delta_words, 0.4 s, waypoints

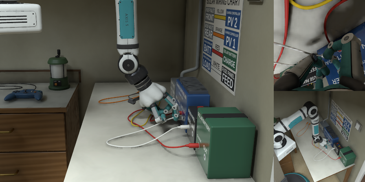R 116 414 1071, 57 82 2, 82 -57 4, 38, tips 0 28 100, 26 -8 108, 16 22 146, -16 22 146, -25 -8 109. Base. Camera 456, 0 28 96, 100 0 0

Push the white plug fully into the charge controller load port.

R right 0 tipaway 0 close 10i500500500m495493501r505494501l501500500 B500500500
